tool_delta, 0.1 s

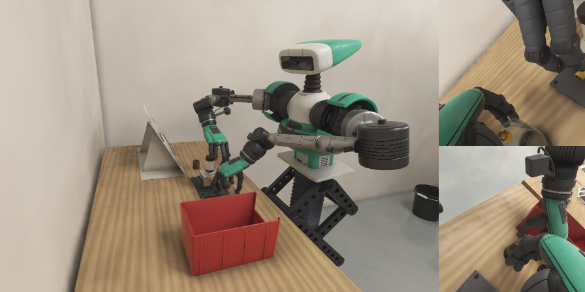R 15 374 909, 2 100 1, 51 0 -86, 44, tips 16 19 124, 24 78 125, 6 79 126, -10 40 66, -21 39 59. L 46 430 769, 0 100 0, 100 0 8, 47, tips 15 -13 124, 24 -74 126, 6 -75 125, -10 -43 56, -22 -42 51. Base. Camera 511, 1 33 94, 100 -4 0

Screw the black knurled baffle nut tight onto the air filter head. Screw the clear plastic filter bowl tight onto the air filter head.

R493498502500500499518t490482499i500500500m500500500r500500500l500500500 L501498500500500500485t501479497i499508499m501511498r500501500l500500500 B500500500
